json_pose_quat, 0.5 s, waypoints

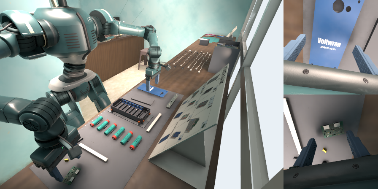R 444 -382 46, 0 0 -100, 24 -97 0, 64. L 424 216 43, 0 0 -100, -4 -100 0, 100. Base. Camera 754 -465 462, -43 72 -54, 85 52 2
{"right": {"position": [0.444, -0.382, 0.046], "rotation": [0.001, -0.993, -0.118, -0.001], "gripper": 0.064}, "left": {"position": [0.424, 0.216, 0.043], "rotation": [0.001, -1.000, 0.018, 0.000], "gripper": 0.100}, "base": [0.000, 0.000, 0.000]}

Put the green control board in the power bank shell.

{"right": {"position": [0.444, -0.389, 0.039], "rotation": [0.000, -0.993, -0.121, 0.001]}}
